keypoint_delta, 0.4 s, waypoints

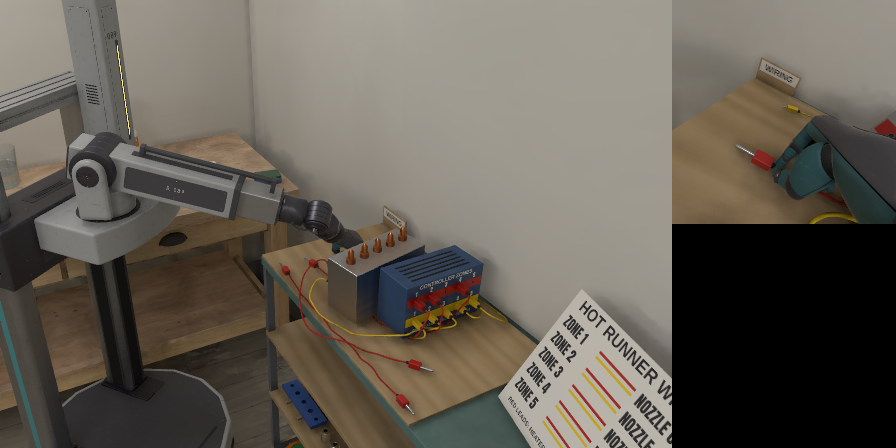R 37 1009 1629, -10 97 22, 90 0 43, 0, tips 16 41 121, 17 53 120, 6 35 82, -8 30 72, -17 31 64. Base. Camera 1884, 1 48 88, 100 -1 0

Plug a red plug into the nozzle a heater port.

R497502506t500503500i500499500m500499496r499500498l501501500 B500500500
